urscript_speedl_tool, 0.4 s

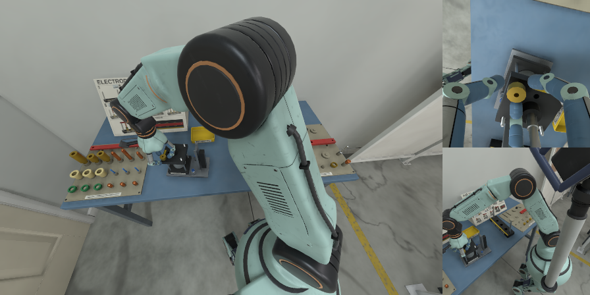R -240 510 319, 0 100 -1, 24 1 97, 35, tips 0 -25 146, 22 13 147, -22 13 147. Base. Head -24 54. Camera 1520, 0 81 58, 100 0 0

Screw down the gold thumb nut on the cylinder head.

speedl(in_tool([0.000, 0.000, 0.000, 0.00, 0.00, -0.06]), a=5)
rq_move(206)
set_thumb([0.000, 0.014, 0.000])
set_index([-0.012, -0.008, 0.000])
set_middle([0.012, -0.007, 0.000])
set_base([0.000, 0.000, 0.000])
set_head([0.00, 0.00])
